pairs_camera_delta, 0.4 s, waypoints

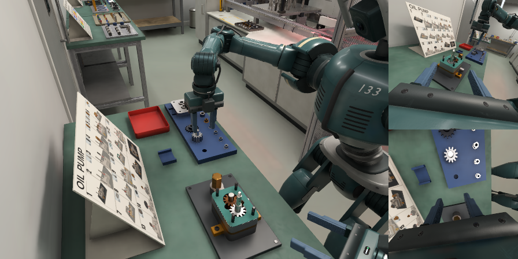R 30 -10 856, 1 82 57, 94 -21 28, 50. L 231 210 554, -74 -25 62, 66 -44 61, 75. Base. Camera 631, -2 -82 -57

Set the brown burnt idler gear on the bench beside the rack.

R: position x=+41 y=+87 z=-120 rotation rx=-0.5 ry=-0.1 rz=-0.6 grip=-15 | L: position x=+0 y=+0 z=+0 rotation rx=+0.1 ry=+0.0 rz=+0.0 | base forward=+0 left=+0 turn_left=+0.0
